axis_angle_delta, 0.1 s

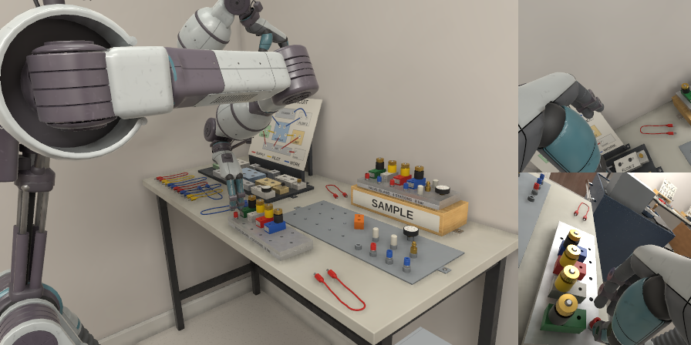R 507 99 930, -5 -7 -100, -46 -88 8, 17, tips 21 39 153, 34 77 154, 9 77 154. L 752 159 1325, 0 0 -100, -100 0 0, 119, tips 22 14 152, 30 -130 154, 6 -130 154. Camera -126 -869 1372, 58 76 -29, 78 -62 -7

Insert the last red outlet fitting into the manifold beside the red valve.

right position: 0.6 -1.9 3.5; rotation: 0.48 0.52 0.71 0.7; gripper: 1.8; thumb: 0.0 0.0 0.0; index: 0.0 0.0 0.0; middle: 0.0 0.0 0.0
left position: 0.0 -0.1 0.0
